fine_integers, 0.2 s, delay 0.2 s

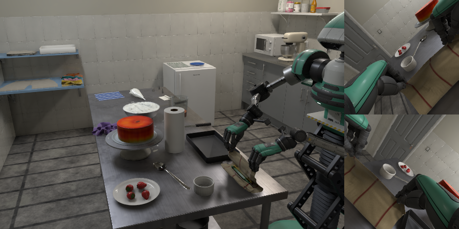R 545 -79 952, 31 9 -95, 92 24 32, 0, tips 14 44 125, 23 50 126, 3 50 127, -13 47 122, -28 48 110. L 546 106 954, 31 -10 -94, -90 28 -33, 0, tips 14 -46 124, 22 -52 126, 3 -50 126, -12 -47 122, -28 -49 109. Base. Camera 1228 1047 1594, -31 -89 -34, -94 33 -1
54484,-7903,95210,17886,23084,3889,0,1413,4399,12525,2301,5038,12560,321,4993,12722,-1292,4699,12191,-2779,4840,10956,54557,10593,95410,-17268,23544,-3979,0,1358,-4559,12414,2155,-5185,12613,269,-4995,12612,-1225,-4732,12193,-2767,-4878,10879,0,0,0

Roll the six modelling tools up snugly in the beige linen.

55602,-8011,94767,18078,24009,2562,0,1712,6651,11625,2001,3738,12010,443,4167,12273,-1292,4693,12191,-2771,4837,10957,55717,10450,94948,-17459,24473,-2625,0,1958,-7794,10714,1897,-3024,11566,487,-3907,11994,-1226,-4729,12195,-2716,-4951,10965,9,-1,0
